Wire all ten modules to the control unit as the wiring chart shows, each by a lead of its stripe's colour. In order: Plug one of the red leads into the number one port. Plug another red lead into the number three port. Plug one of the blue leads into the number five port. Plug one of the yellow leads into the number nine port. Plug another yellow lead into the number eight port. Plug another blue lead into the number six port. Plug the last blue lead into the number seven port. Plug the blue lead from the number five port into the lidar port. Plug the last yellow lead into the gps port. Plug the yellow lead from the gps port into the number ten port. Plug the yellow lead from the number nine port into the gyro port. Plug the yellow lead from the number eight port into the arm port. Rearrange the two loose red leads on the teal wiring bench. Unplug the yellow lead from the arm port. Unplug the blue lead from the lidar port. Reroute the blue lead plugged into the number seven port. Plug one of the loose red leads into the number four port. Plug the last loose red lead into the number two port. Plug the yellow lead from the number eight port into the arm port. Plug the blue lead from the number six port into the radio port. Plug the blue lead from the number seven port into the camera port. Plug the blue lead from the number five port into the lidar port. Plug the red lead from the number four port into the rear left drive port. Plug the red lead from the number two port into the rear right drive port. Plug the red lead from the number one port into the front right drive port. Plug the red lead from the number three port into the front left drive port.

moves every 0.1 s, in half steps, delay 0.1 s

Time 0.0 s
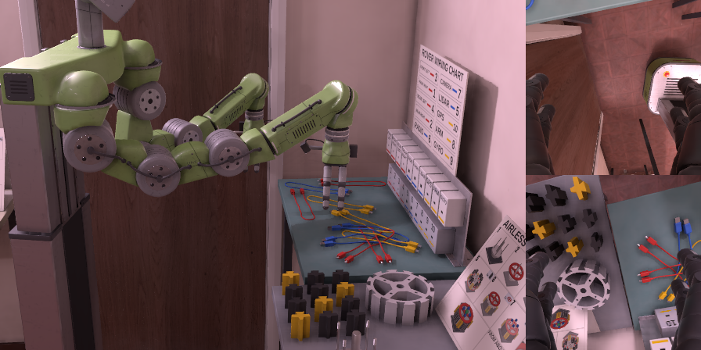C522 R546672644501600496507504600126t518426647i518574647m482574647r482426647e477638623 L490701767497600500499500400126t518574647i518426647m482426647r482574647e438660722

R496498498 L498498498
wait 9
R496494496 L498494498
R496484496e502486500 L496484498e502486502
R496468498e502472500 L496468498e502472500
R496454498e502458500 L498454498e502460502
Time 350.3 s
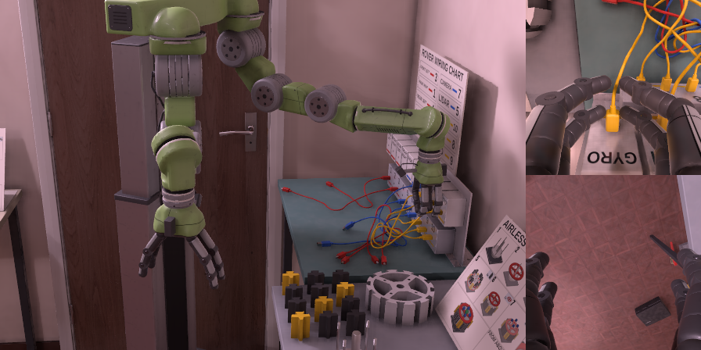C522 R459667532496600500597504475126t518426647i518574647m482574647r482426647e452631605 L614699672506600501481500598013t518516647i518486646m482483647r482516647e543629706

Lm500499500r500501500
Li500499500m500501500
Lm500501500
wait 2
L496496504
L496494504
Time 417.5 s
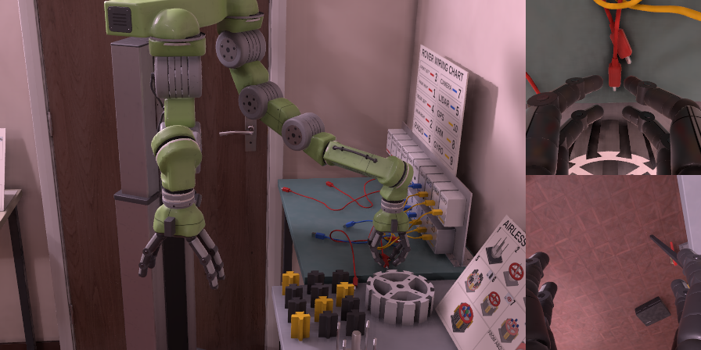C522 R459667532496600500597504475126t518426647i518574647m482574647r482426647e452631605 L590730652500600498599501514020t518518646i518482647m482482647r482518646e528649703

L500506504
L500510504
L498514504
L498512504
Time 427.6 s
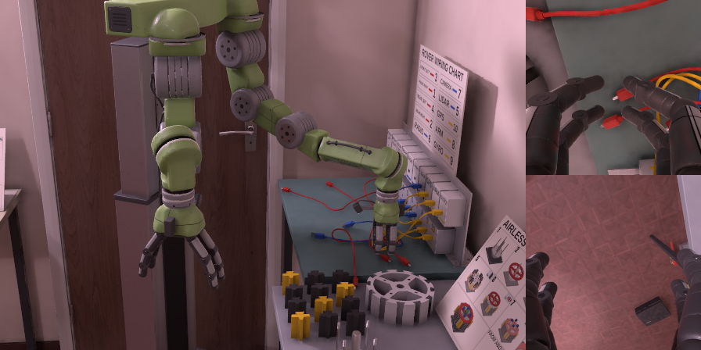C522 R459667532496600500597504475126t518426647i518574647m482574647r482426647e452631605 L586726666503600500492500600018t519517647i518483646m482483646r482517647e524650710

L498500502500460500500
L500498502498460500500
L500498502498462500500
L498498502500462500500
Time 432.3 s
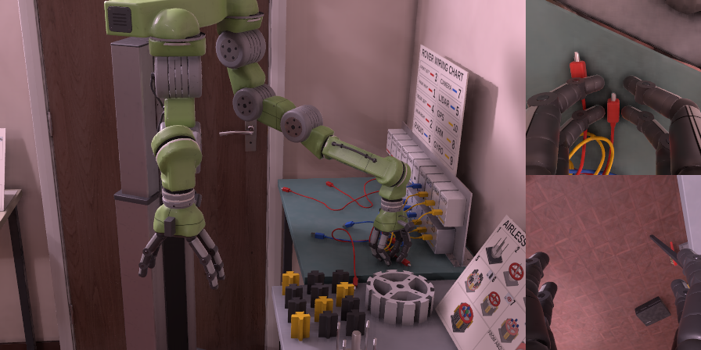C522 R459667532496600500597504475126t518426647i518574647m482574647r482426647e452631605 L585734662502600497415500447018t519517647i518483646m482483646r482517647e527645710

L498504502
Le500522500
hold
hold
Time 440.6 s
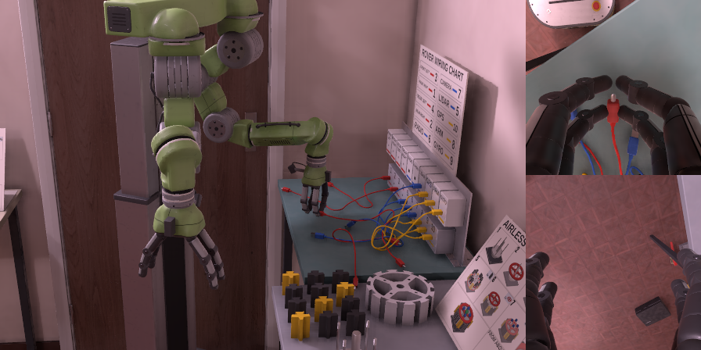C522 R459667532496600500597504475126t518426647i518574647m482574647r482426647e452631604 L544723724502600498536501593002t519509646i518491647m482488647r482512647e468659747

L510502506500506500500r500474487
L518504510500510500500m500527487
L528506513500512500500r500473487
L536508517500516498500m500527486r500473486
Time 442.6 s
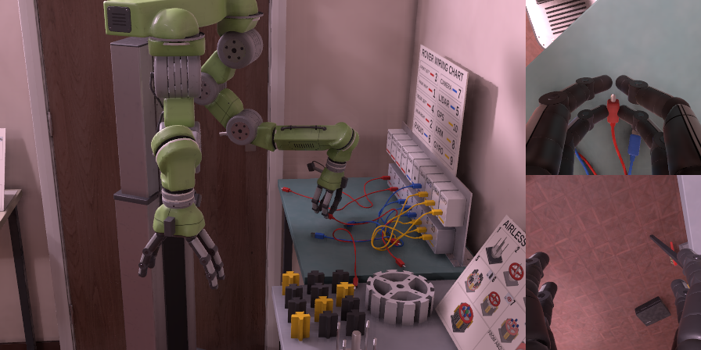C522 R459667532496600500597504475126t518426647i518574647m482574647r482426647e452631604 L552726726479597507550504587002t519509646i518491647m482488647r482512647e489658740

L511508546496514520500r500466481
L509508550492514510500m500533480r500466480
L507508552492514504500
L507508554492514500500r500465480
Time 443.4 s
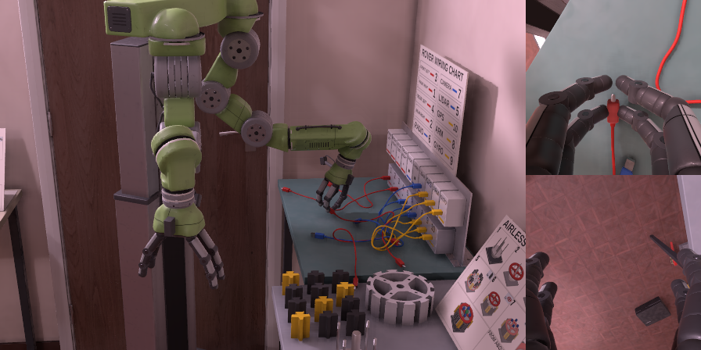C522 R459667532496600500597504475126t518426647i518574647m482574647r482426647e452631604 L556730745472596502565517574003t519509646i518491647m482488647r482512647e495661742

L509502546496510492500m500535478
L507502540496510492500
L505502538496510494500
L505502536496508494500
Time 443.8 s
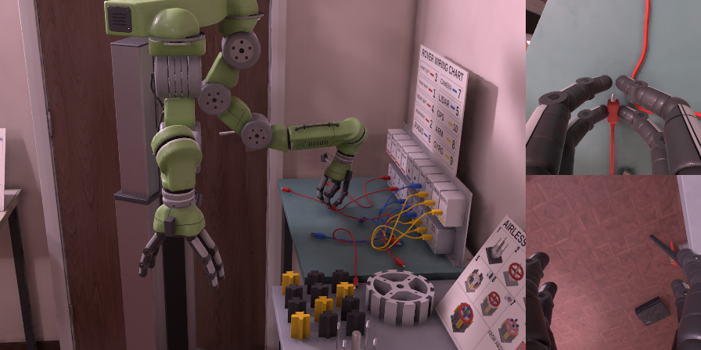C522 R459666532496600500597504475126t518426647i518574647m482574647r482426647e452631604 L558730754476597501571517568003t519509646i518491647m482489647r482512647e494663743

L507502532496506494500m500536477
L505502528496506496500r500464477
L504500524496506496500
L502502520
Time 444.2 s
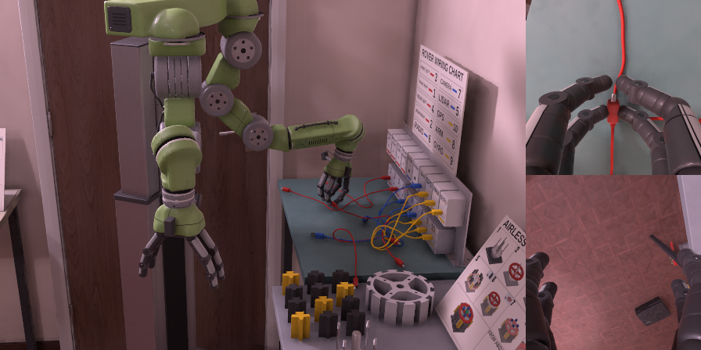C522 R459667532496600500597504475126t518426647i518574647m482574647r482426647e452631604 L560731759479598498575517564002t519509646i518491647m482489647r482512647e494664744

L500502514500502498500
L500500510500502498500
hold
hold
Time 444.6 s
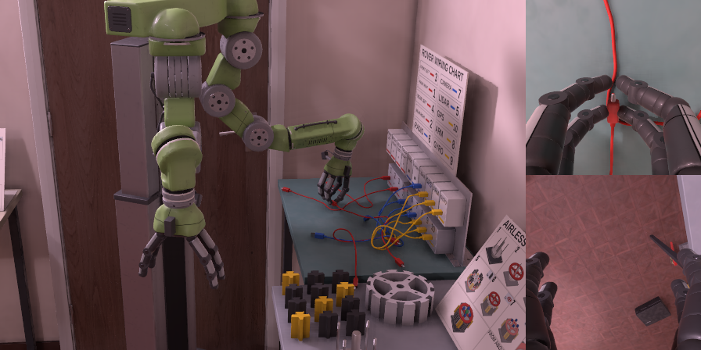C522 R459666532496600500597504475126t518426647i518574647m482574647r482426647e452631604 L560731761480598498576516563002t519509646i518491647m482489647r482512647e494664745

hold
hold
hold
hold
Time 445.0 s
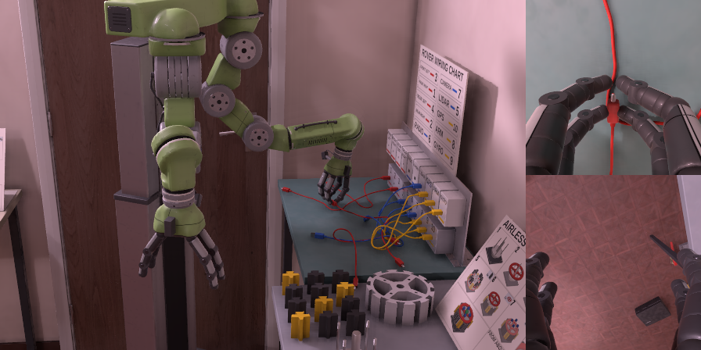C522 R459667532496600500597504475126t518426647i518574647m482574647r482426647e452631604 L560731761480598498576516563002t519509646i518491647m482489647r482512647e494664744

hold
hold
hold
hold
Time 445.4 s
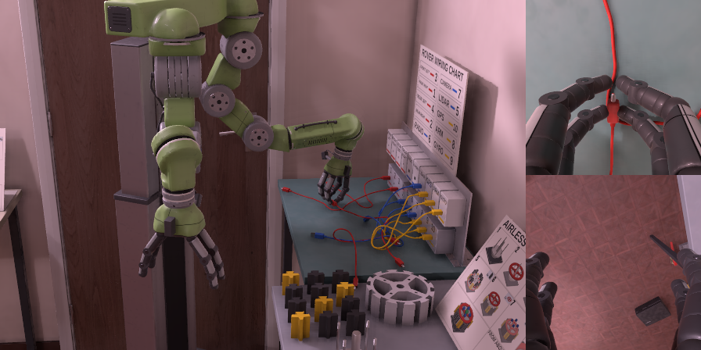C522 R459667532496600500597504475126t518426647i518574647m482574647r482426647e452631604 L560731761480598498576516563002t519509646i518491647m482489647r482512647e494664744

hold
hold
hold
L498500504
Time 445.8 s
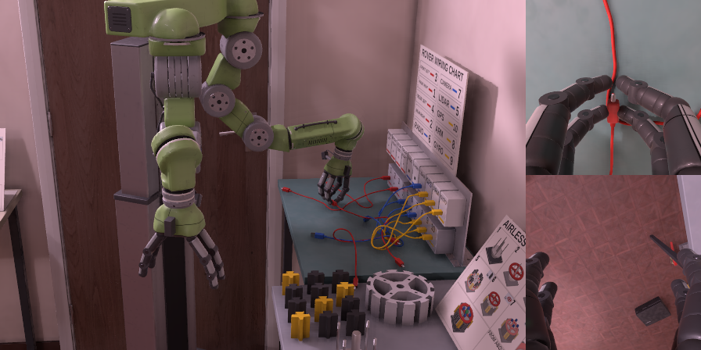C522 R459667532496600500597504475126t518426647i518574647m482574647r482426647e452631604 L560731761480598498576516563002t519509646i518491647m482489647r482512647e494664744

L498500506
L496498508
L494498512500502498500
L492498516
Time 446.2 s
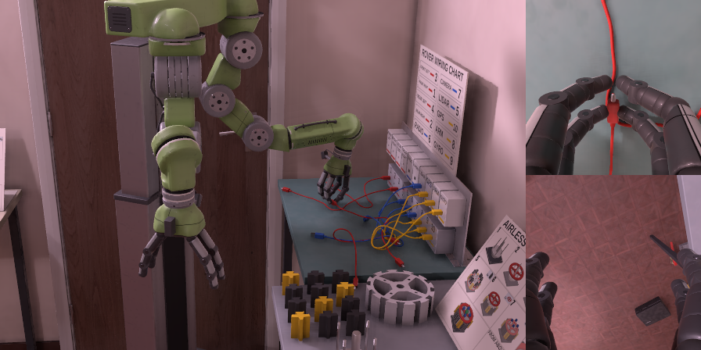C522 R459667532496600500597504475126t518426647i518574647m482574647r482426647e452631604 L560731762481598498576516563002t519509646i518491647m482489647r482512647e494665745

L490500522498502496500
L488500526498504494500
L487498528500504494500
L487496528502504496500
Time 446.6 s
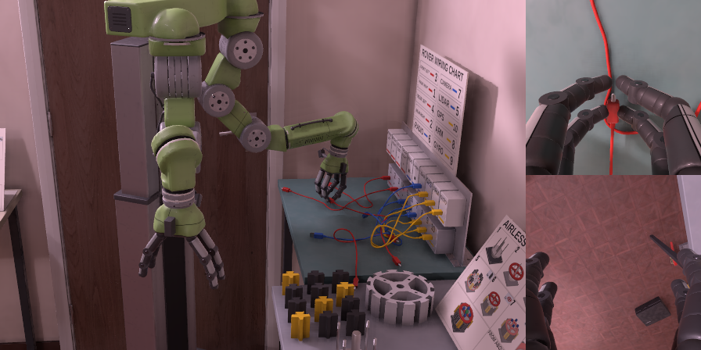C522 R459667532496600500597504475126t518426647i518574647m482574647r482426647e452631604 L558730766484599498578514561002t519509646i518491647m482488647r482512647e491666745

L487496530500502496500
L489498530500504496500
L489498530500504496500
L489498528500504494500
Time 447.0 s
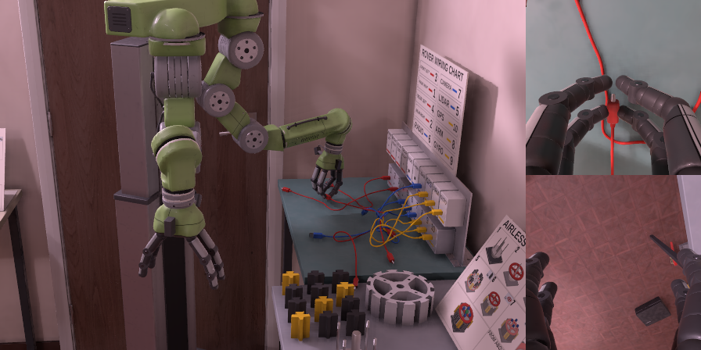C522 R459667532496600500597504475126t518426647i518574647m482574647r482426647e452631604 L556730772488599498580511559002t519509646i518491647m482489647r482512647e489666745

L488498524
L490498520500502496500
L492500514
L494500510
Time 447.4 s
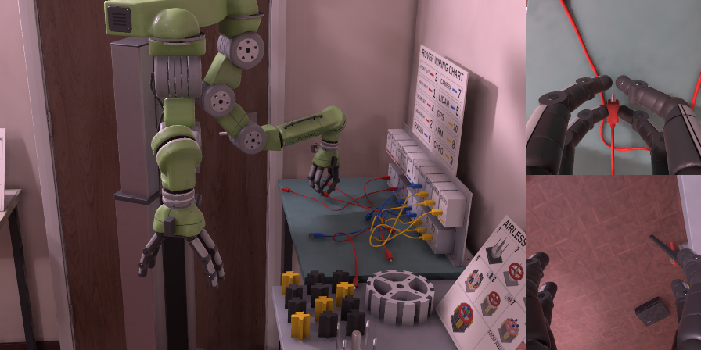C522 R459667532496600500597504475126t518426647i518574647m482574647r482426647e452631604 L555729776491600498581509557002t519509646i518491647m482488647r482512647e487667744

hold
L498500504
hold
hold
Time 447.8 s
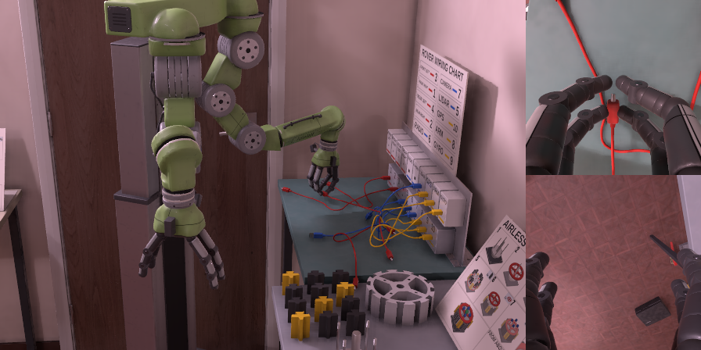C522 R459667532496600500597504475126t518426647i518574647m482574647r482426647e452631604 L555729776490600498581509557002t519509646i518491647m482488647r482512647e487667744

hold
hold
hold
hold
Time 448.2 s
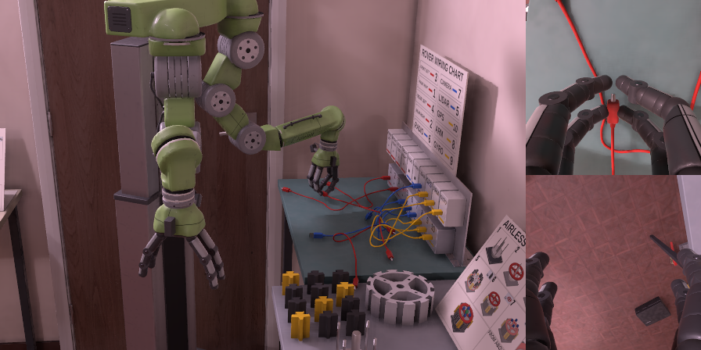C522 R459667532496600500597504475126t518426647i518574647m482574647r482426647e452631604 L554729776490600498581509557002t519509646i518491647m482488647r482512647e487667744

hold
hold
hold
hold
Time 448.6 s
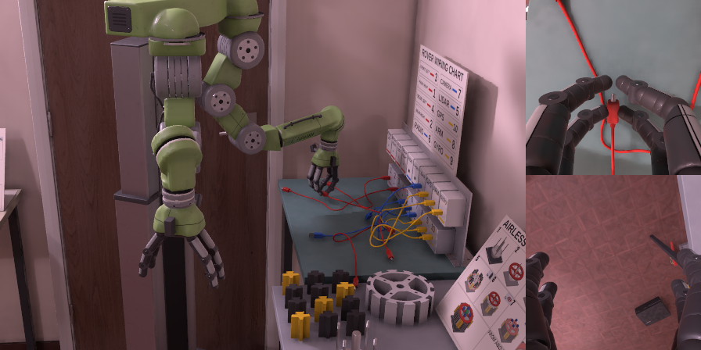C522 R459667532496600500597504475126t518426647i518574647m482574647r482426647e452631604 L555729776490600498581509557002t519509646i518491647m482488647r482512647e487667744

hold
L498500506
L496500508
L494498512500500498500
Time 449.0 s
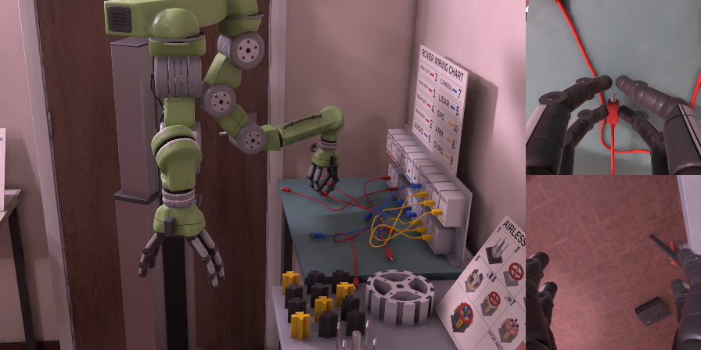C522 R459667532496600500597504475126t518426647i518574647m482574647r482426647e452631604 L554729777490600498581509557002t519509646i518491647m482488647r482512647e487667744

L492498518
L488498524500502498500
L486500526500502496500
L487500530500502496500
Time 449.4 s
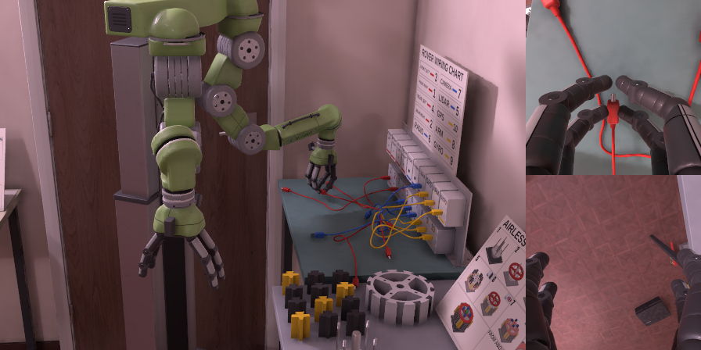C522 R459667532496600500597504475126t518426647i518574647m482574647r482426647e452631604 L553729780493600498582507557002t519509646i518491647m482489647r482512647e486667744

L487498530
L485498532500502498500
L485500532500502496500
L487500532500502496500
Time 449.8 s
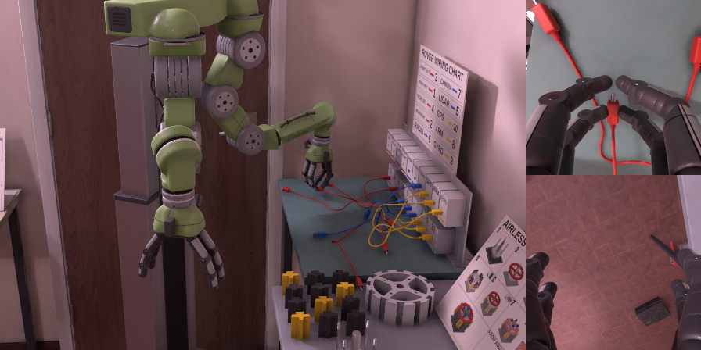C522 R459667532496600500597504475126t518426647i518574647m482574647r482426647e452631604 L550729786495600497583506556002t519509646i518491647m482489647r482512647e486668744

L487498530502502498500
L488498526502502498500
L490498522
L492498516500500498500
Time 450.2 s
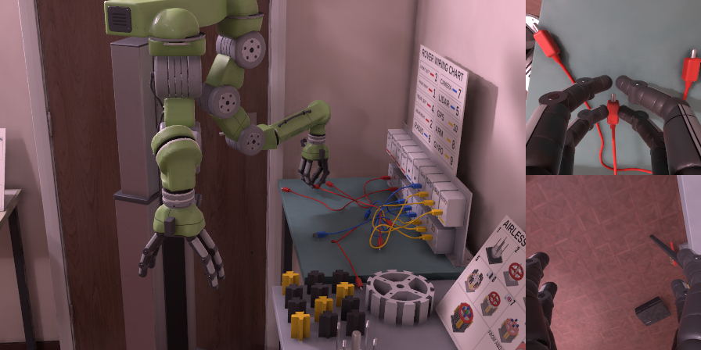C522 R459667532496600500597504475126t518426647i518574647m482574647r482426647e452631604 L548728790497600498584504555002t519509646i518491647m482489647r482512647e486668744

L496500512
hold
L498500504
hold
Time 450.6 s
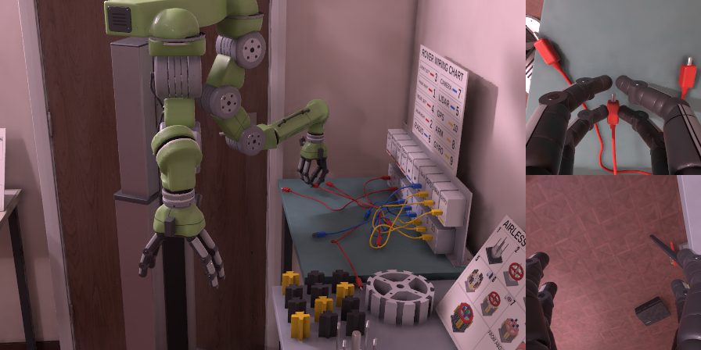C522 R459667532496600500597504475126t518426647i518574647m482574647r482426647e452631604 L548728792497600498584504555002t519509646i518491647m482489647r482512647e486668745

hold
hold
hold
hold
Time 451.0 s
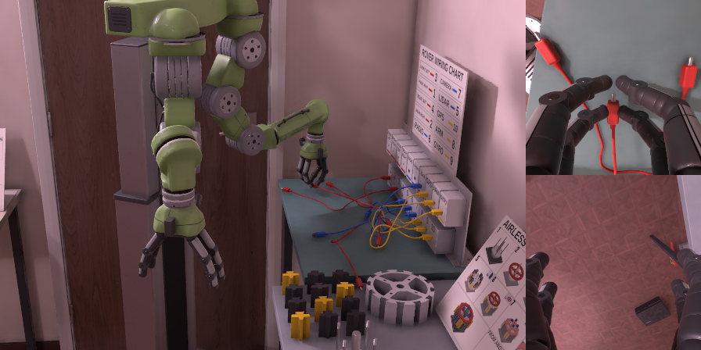C522 R459667532496600500597504475126t518426647i518574647m482574647r482426647e452631604 L548728792497600498584504555002t519509646i518491647m482489647r482512647e486668745

hold
hold
hold
hold
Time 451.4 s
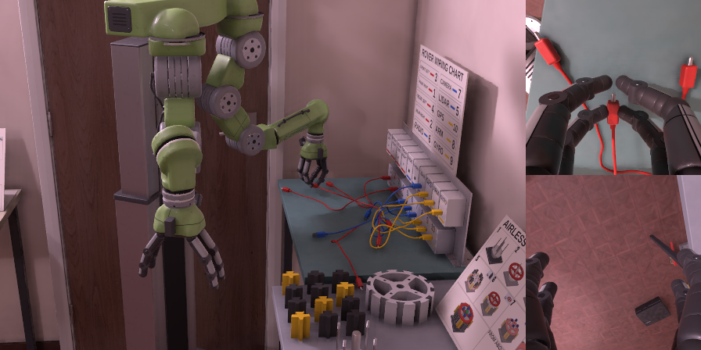C522 R459667532496600500597504475126t518426647i518574647m482574647r482426647e452631604 L548728792497600498584504555002t519509646i518491647m482489647r482512647e486668745

hold
hold
hold
hold
hold
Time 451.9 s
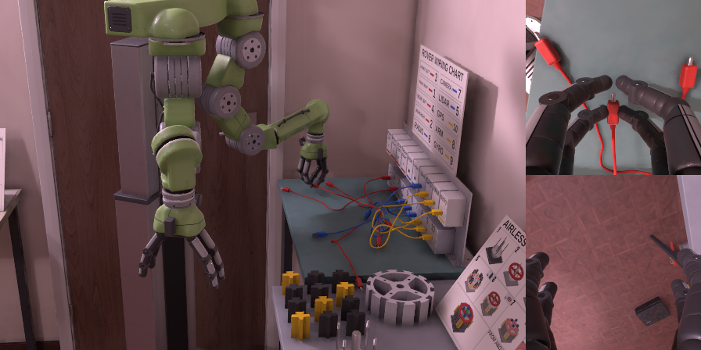C522 R459667532496600500597504475126t518426647i518574647m482574647r482426647e452631604 L548728792497600498584504555002t519509646i518491647m482489647r482512647e486668745

hold
hold
hold
hold
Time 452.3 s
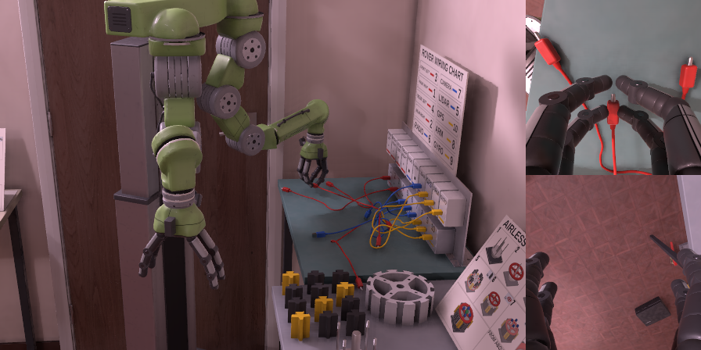C522 R459667532496600500597504475126t518426647i518574647m482574647r482426647e452631604 L548728792497600498584504555002t519509646i518491647m482489647r482512647e486668745

hold
hold
hold
hold
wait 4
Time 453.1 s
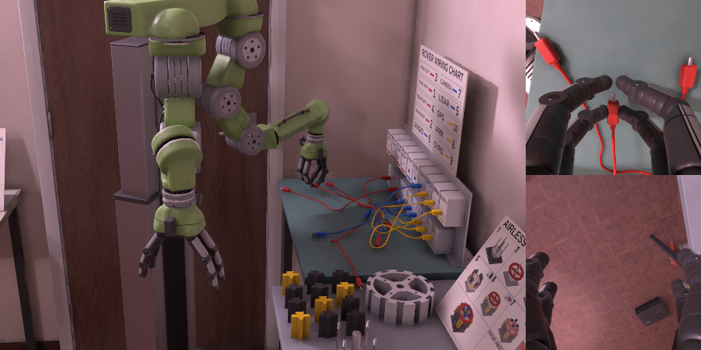C522 R459667532496600500597504475126t518426647i518574647m482574647r482426647e452631604 L548728792497600498584504555002t519509646i518491647m482489647r482512647e486668745

hold
hold
hold
hold
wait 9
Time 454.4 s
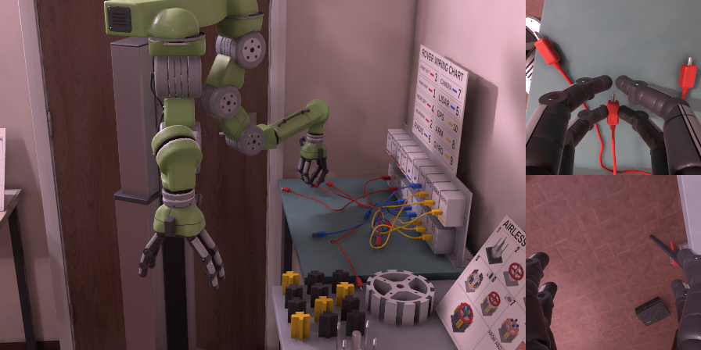C522 R459667532496600500597504475126t518426647i518574647m482574647r482426647e452631604 L548728792497600498584504555002t519509646i518491647m482489647r482512647e486668745

hold
hold
hold
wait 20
L502500502500502500500
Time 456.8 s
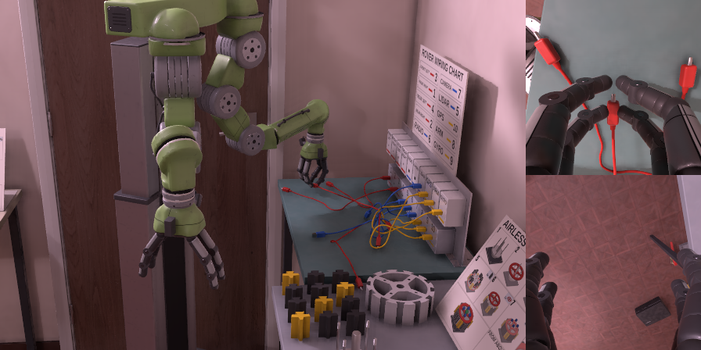C522 R459667532496600500597504475126t518426647i518574647m482574647r482426647e452631604 L548728792497600498584504555002t519509646i518491647m482489647r482512647e486668745

L506500498500502498500
L512502494500502498500
L520504490500504498500
L528504485500506498500
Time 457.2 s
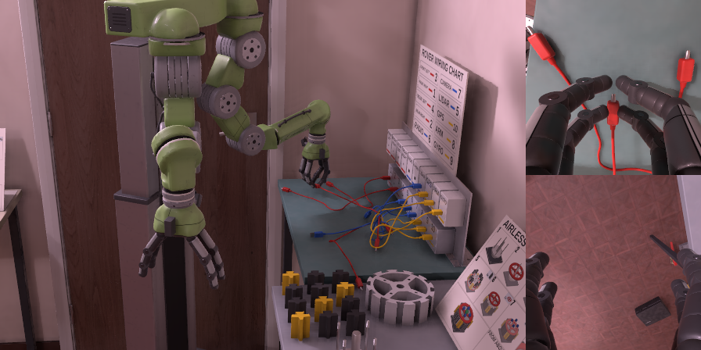C522 R459667532496600500597504475126t518426647i518574647m482574647r482426647e452631604 L551728790498600498585503553002t519509646i518491647m482489647r482512647e487669745

L532506481500506496500
L536508481500508496500
L534510483498508496500
L528514487498508496500
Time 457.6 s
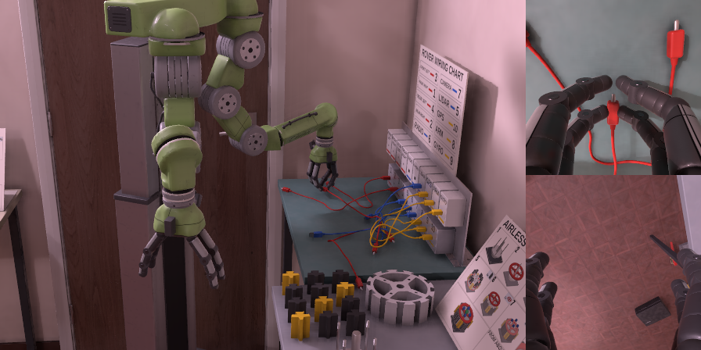C522 R459666532496600500597504475126t518426647i518574647m482574647r482426647e452631604 L557730786500600498587501549002t519509646i518491647m482489647r482512647e488669746

L520518496500506498500
L512518500
L506514502500502500500
L502510500
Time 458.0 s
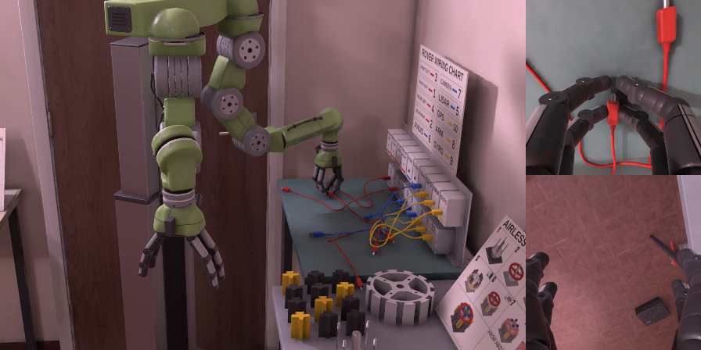C522 R459666532496600500597504475126t518426647i518574647m482574647r482426647e452631604 L562734785500600498589501546003t519509646i518491647m482489647r482512647e491670747

L500506502
L498506502r500464477
Le496508498
hold
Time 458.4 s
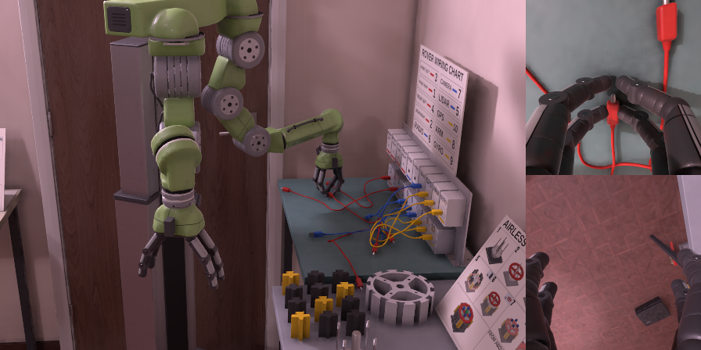C522 R459667532496600500597504475126t518426647i518574647m482574647r482426647e452631604 L562734785501600498589500545002t519509646i518491647m482488647r482512647e491670747

hold
Lt500503500i500496500m500533478r500467478
Lt500509500i500491500m500527481r500473481
Lm500525482r500475482
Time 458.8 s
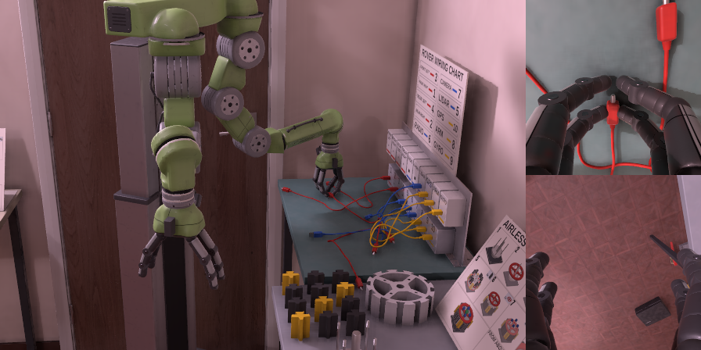C522 R459667532496600500597504475126t518426647i518574647m482574647r482426647e452631604 L562734785501600498589500545009t519513646i518488647m482488646r482512646e491671747

Lm500524484r500476484
Li500496500m500523486r500478486
Li500496501m500522488r500479488
Lt499502501i500496501m500521489r500479489
Lm500519490r500480490
Li500496501r500481491
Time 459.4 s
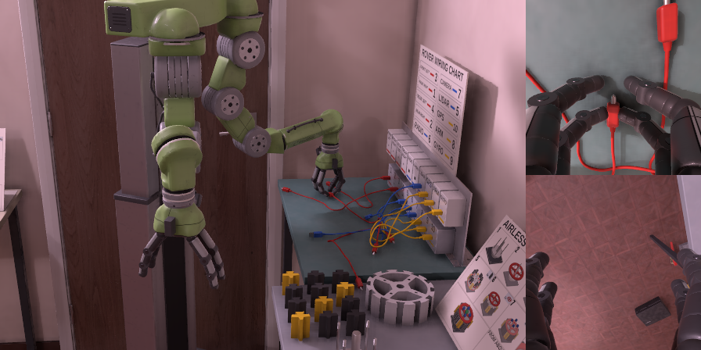C522 R459666532496600500597504475126t518426647i518574647m482574647r482426647e452631604 L562735785500600498589500546020t518518646i518482646m482488644r482512644e491671747

Lm500517492r500482492
L498498502m500516492r500483492
L498494502m500515493r500484493
L500490502i500499500m500514494r500485494
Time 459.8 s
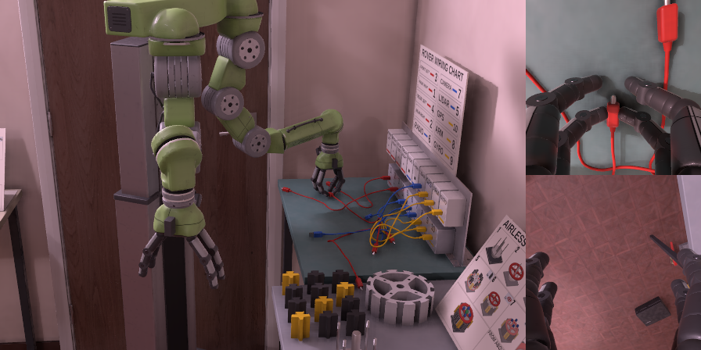C522 R459666532496600500597504475126t518426647i518574647m482574647r482426647e452631604 L562734785500600498589501546022t518519647i518480647m482488644r482512644e491671747

L502480500i500501500m500513495r500487495
L504468494500496500500t501499500i500502500m500512496
L514450484500484500500m500511496r500488496
L525436472498474500500m500510497r500490497
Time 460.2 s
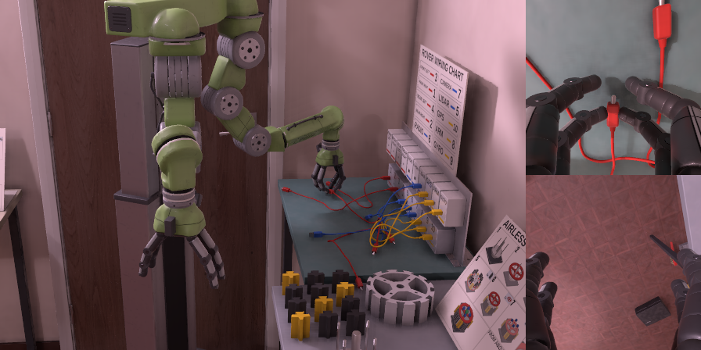C522 R459666532496600500597504475126t518426647i518574647m482574647r482426647e452631604 L563729784500600498588500548022t518519647i518480647m482487644r482512644e491668747

L533430453498466500500m500509497r500491497
L533434439500464500500m500508497r500492497
L531444425500464500500m500507498r500493498
L528452417498464500500m500506498r500494498
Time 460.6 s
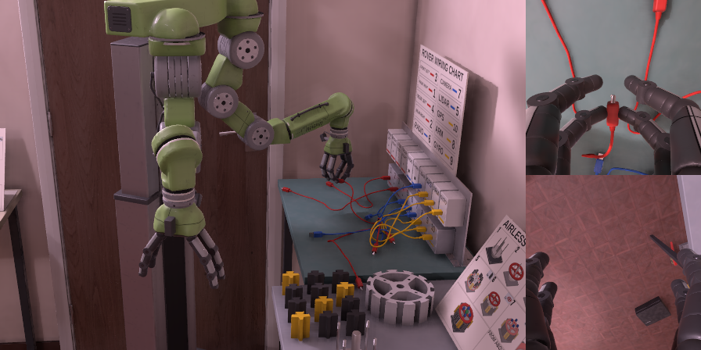C522 R459666532496600500597504475126t518426647i518574647m482574647r482426647e452631604 L569715774501600499574500568021t519518647i518481647m482487645r482513645e494662746

L526456411498464500500m500505498r500495498
L524458412498466500500m500504499r500496499
L526460409498466500500m500503499r500497499
L526462409496466500500m500502499r500498499
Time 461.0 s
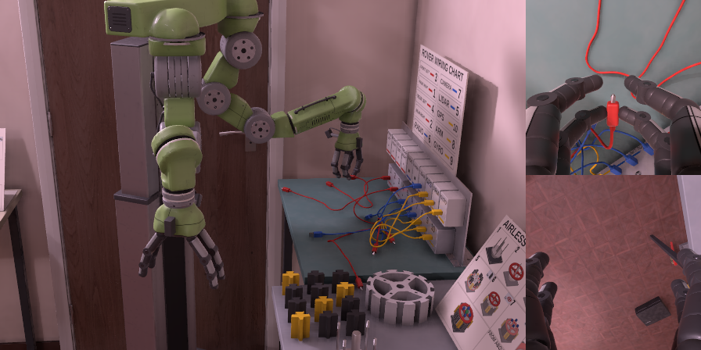C522 R459667532496600500597504475126t518426647i518574647m482574647r482426647e452631604 L575706756502600500554499584021t519518647i518481647m482487645r482513645e497655744

L528462411496466500500m500501499r500499499
L532464413498468500500r500500499e536474483
L534468413498474498500m500500499r500501500
L536472411498478498500m500499501r500501501
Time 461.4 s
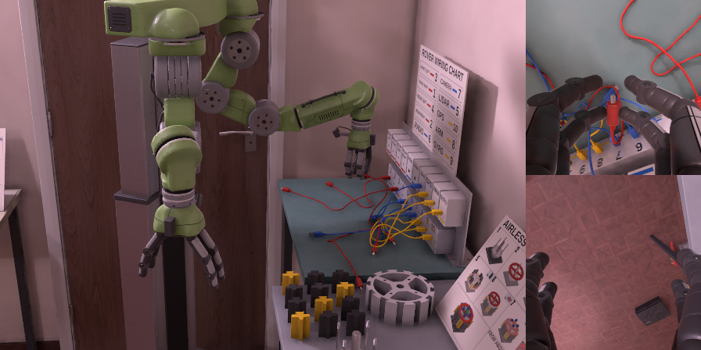C522 R459667532496600500597504475126t518426647i518574647m482574647r482426647e452631604 L580699740502600500535500594021t519518647i518481647m482486645r482514645e502650741

L536476411498478498500m500498501r500502501
L538476411498480498500m500498501r500502501
L538476411496482498500m500498501r500502501
L540476413496482498500m500497501r500503501
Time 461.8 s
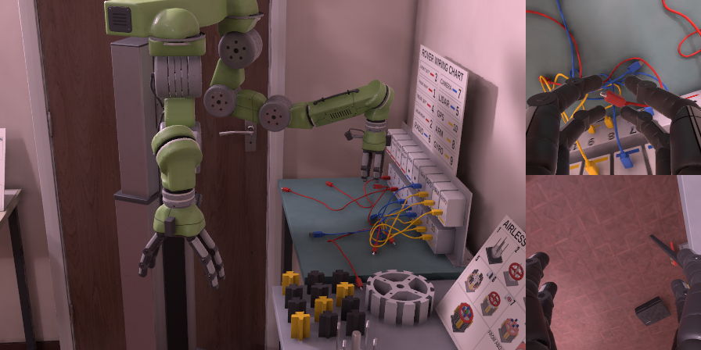C522 R459667532496600500597504475126t518426647i518574647m482574647r482426647e452631604 L589693719503600500518500598021t519518647i518481647m482484646r482516646e514643733

L540476413498480498500
L544476415498482496500
L555482423498484496500
L563488433498488498500
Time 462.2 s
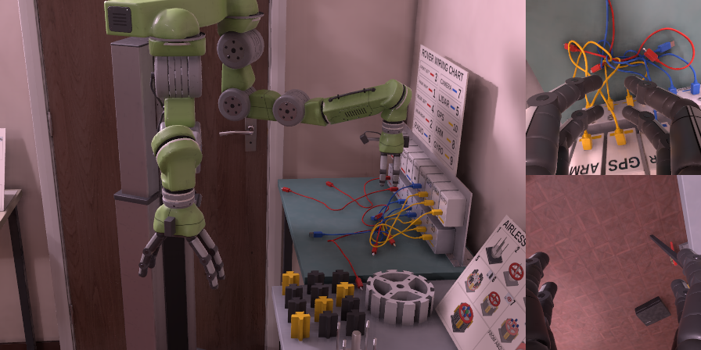C522 R459667532496600500597504475126t518426647i518574647m482574647r482426647e452631604 L597688700504600500504500600021t519518647i518481647m482482647r482518647e526636724

L567496451498492498500
L565506471
L554514485
L538518493
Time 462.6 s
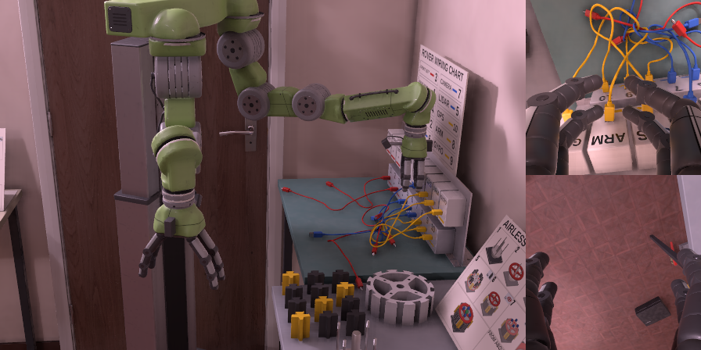C522 R460667532496600500597504475126t518426647i518574647m482574647r482426647e452631605 L611689690503600500499500600021t519518647i518481647m482482647r482518647e539630717

L520520500
L506520504
L500518504
L500514504
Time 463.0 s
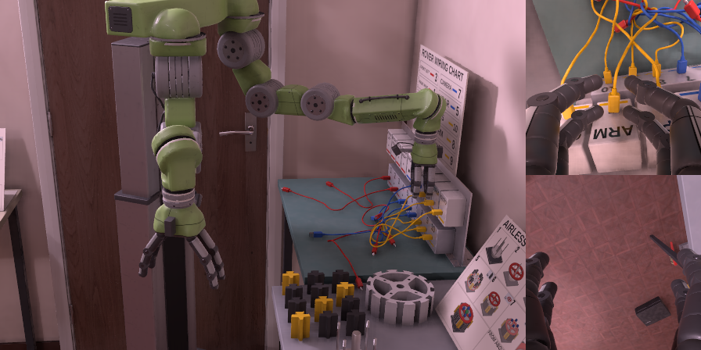C522 R459667532496600500597504475126t518426647i518574647m482574647r482426647e452631605 L615693689504600499499501600021t519518647i518481647m482482647r482518647e541631717

L500510504
hold
hold
hold
